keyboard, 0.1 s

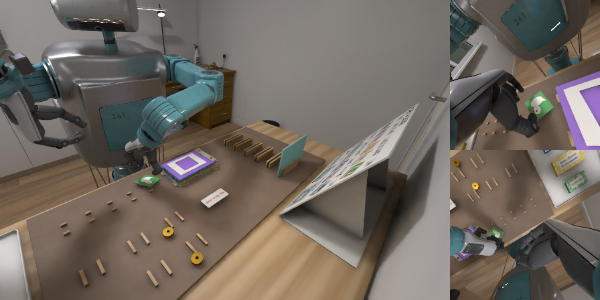R -335 219 433, 42 50 76, -28 87 -41, 12, tips 15 33 124, 21 61 125, 4 60 126. L -224 373 486, 0 100 0, 92 0 -38, 37, tips 15 -11 113, 15 -83 114, 6 -43 74. Base. Camera 1230, 2 52 86, 100 -4 0

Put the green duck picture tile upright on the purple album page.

R> x1 L> r1 w1 q2 x4 thumb 1 -3 0 index 1 3 0
